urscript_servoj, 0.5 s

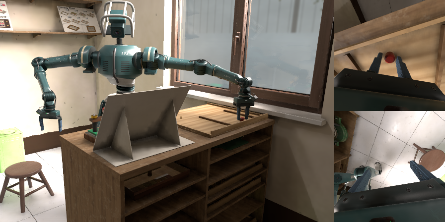R joints 44 83 -86 118 -118 56 -137, 281 -380 683, 0 0 -100, 0 -100 0, 110. L joints 60 84 -85 29 -69 76 -38, 235 793 809, 0 -1 -100, 34 -94 1, 39. Torso joints 332. Base. Camera 1866 557 1244, -96 -12 -25, -13 99 2
servoj([0.7616, 1.4480, -1.5084, 2.0517, -2.0595, 0.9806, -2.3895]) # right
rq_move(0) # right
servoj([1.0533, 1.4674, -1.4844, 0.4992, -1.2082, 1.3282, -0.6667]) # left
rq_move(165) # left
set_torso([0.332])
set_base([0.000, 0.000, 0.0000])

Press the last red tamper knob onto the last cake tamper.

servoj([1.0362, 1.4596, -1.4886, 0.4946, -1.1912, 1.3147, -0.6684]) # left
rq_move(184) # left
set_base([0.000, 0.000, 0.0001])
